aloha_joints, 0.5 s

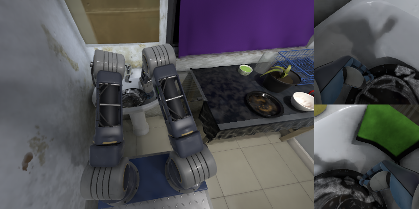R joints -13 52 -1 97 -11 19 121, 755 -6 748, 26 58 -77, 1 -80 -60, 0, tips 13 36 103, 14 47 104, 3 44 104, -10 41 102. L joints -8 56 -27 98 55 27 44, 756 205 748, 26 -58 -77, -1 -80 60, 0, tips 13 -36 102, 15 -47 104, 3 -45 104, -10 -43 102. Torso joints 480. Camera 136 -10 1462, 59 -8 -81, -14 -99 0
[-0.148, 0.973, -0.469, 1.706, 0.962, 0.468, 0.773, 0.00, 0.013, -0.036, 0.102, 0.015, -0.047, 0.104, 0.003, -0.045, 0.104, -0.010, -0.043, 0.102, -0.222, 0.911, -0.010, 1.699, -0.194, 0.326, 2.118, 0.00, 0.013, 0.036, 0.103, 0.014, 0.047, 0.104, 0.003, 0.044, 0.104, -0.010, 0.041, 0.102, 0.480]

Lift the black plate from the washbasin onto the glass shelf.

[-0.315, 0.838, -0.683, 1.732, 0.743, 0.746, 0.996, 0.00, 0.016, -0.058, 0.089, 0.017, -0.032, 0.097, 0.004, -0.034, 0.099, -0.010, -0.040, 0.100, -0.136, 0.723, 0.075, 1.724, -0.152, 0.621, 2.036, 0.00, 0.017, 0.062, 0.088, 0.016, 0.029, 0.096, 0.004, 0.035, 0.099, -0.010, 0.038, 0.100, 0.480]
